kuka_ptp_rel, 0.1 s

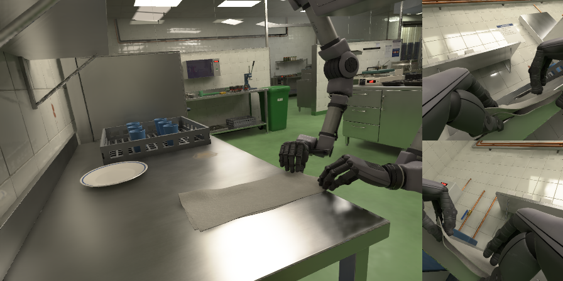R joints -31 -9 57 -44 71 18, 201 -47 16, 64 55 -53, 48 25 84, 29, tips 15 6 124, 21 52 126, 5 48 125, -11 50 122, -29 53 109. L joints -33 -8 59 -40 70 17, 197 63 15, 67 -51 -54, -51 23 -83, 2, tips 15 -35 126, 21 -52 126, 5 -52 127, -11 -50 122, -28 -49 110. Torso joints 670. Base. Camera 678 529 320, -33 -91 -25, -93 36 -10

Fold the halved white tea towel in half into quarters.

R: GRIP(22.5)
R: SET_thumb({thumb_x 0.0, thumb_y 7.4, thumb_z 0.0})
L: PTP_REL {A1 0.09, A2 -0.01, A3 -0.14, A4 0.02, A5 0.04, A6 -0.05}
L: GRIP(0.1)
L: SET_thumb({thumb_x 1.3, thumb_y -8.6, thumb_z -3.9})
L: SET_index({index_x -0.1, index_y 4.7, index_z -2.4})
L: SET_middle({middle_x 0.0, middle_y 1.0, middle_z -1.4})
